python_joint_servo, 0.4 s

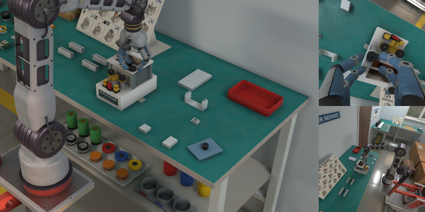R joints 4 0 112 2 64 -118, 734 -18 154, 6 3 -100, -40 92 0, 34, tips 18 -25 147, 18 25 147, -18 24 146, -18 -25 147. Torso joints 156. Base. Camera -389 -1053 1100, 62 51 -59, 64 -76 2
arm.servo_j([0.064, 0.000, 1.959, 0.038, 1.122, -2.061])
arm.gripper.move(0.034)
arm.move_thumb(0.018, -0.025, 0.147)
arm.move_index(0.018, 0.025, 0.147)
arm.move_middle(-0.018, 0.024, 0.146)
arm.move_ring(-0.018, -0.025, 0.147)
torso.move(0.156)
base.move(0.000, 0.000, 0.000)

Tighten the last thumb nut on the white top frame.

arm.servo_j([0.065, 0.000, 1.959, 0.057, 1.137, -2.399])
arm.gripper.move(0.035)
arm.move_thumb(0.019, -0.025, 0.147)
